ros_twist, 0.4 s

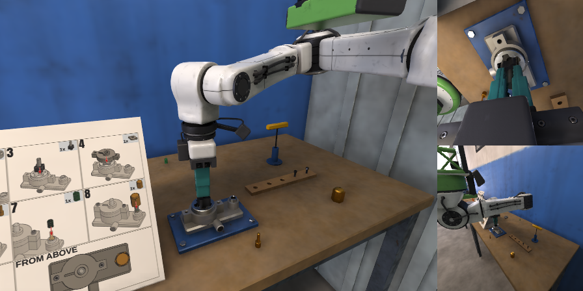R 614 295 101, 0 0 -100, 99 -12 0, 11. Base. Camera 218 384 364, 88 -29 -37, -31 -95 -2

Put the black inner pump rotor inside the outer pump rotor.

twist: {linear: {x: 0.000, y: 0.000, z: -0.013}, angular: {x: 0.00, y: 0.00, z: 0.00}}
gripper: {position: 0.000}
cmd_vel: {linear: {x: 0.000, y: 0.000}, angular: {z: 0.000}}
